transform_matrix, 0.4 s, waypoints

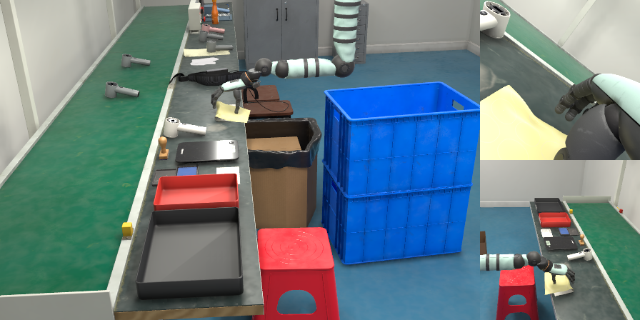R 493 15 30, 31 1 -95, 95 0 31, 80, tips 21 -6 124, 24 89 125, 5 89 125, -15 89 122, -37 89 109. Base. Camera 463 2209 792, -1 -91 -42, -100 3 -4
matrix: 0.001 0.950 0.312 0.493 1.000 -0.004 0.009 0.015 0.010 0.312 -0.950 0.030; gripper: 0.080; thumb: 0.021 -0.006 0.124; index: 0.024 0.089 0.125; middle: 0.005 0.089 0.125; ring: -0.015 0.089 0.122; little: -0.037 0.089 0.109
base: 0.000 0.000 0.000

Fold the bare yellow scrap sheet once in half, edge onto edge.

matrix: -0.004 0.941 0.339 0.512 1.000 0.003 0.001 0.000 0.000 0.339 -0.941 0.023; gripper: 0.060; thumb: 0.011 0.015 0.124
